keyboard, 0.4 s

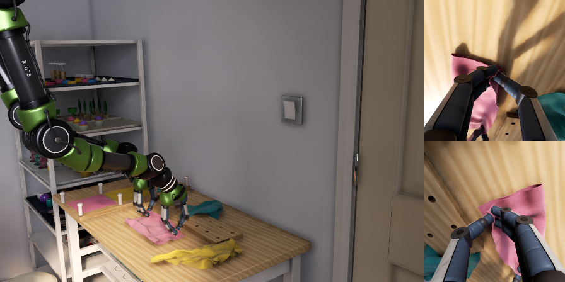R -137 576 1294, 0 100 0, -94 0 -34, 0, tips 0 -7 146, 12 2 147, -12 3 147. L -256 575 1453, 0 100 -1, 73 0 68, 0, tips 0 6 146, 12 -3 147, -12 -3 148. Base. Camera 1383, -1 21 98, 100 3 0

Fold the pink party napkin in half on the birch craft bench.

R> d6 f2 w3 z27 thumb 0 -29 6 index 0 31 4 middle 0 31 4 L> d5 f2 w2 e1 z27 thumb 0 31 6 index 0 -29 4 middle 0 -31 4
